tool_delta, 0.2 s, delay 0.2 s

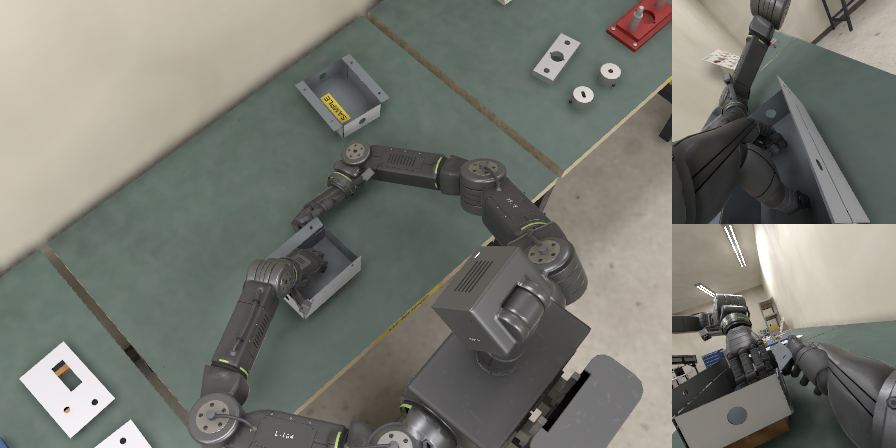R -55 1574 781, 2 35 -94, -96 -27 -12, 0, tips 41 87 65, 21 56 85, 4 71 93, -11 65 89, -26 57 76. L -76 1584 688, 0 100 1, -59 1 -81, 60, tips 13 -1 104, 18 -75 105, 4 -74 105, -10 -76 102, -23 -78 91. Base. Camera 2469, -1 89 46, 100 1 0

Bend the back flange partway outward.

R505494508501499499500t505499501i500500501m500500500r500500500l500500500 L499502516499500500497t500497501i499499500m499499501r500500500l500500500 B500500500
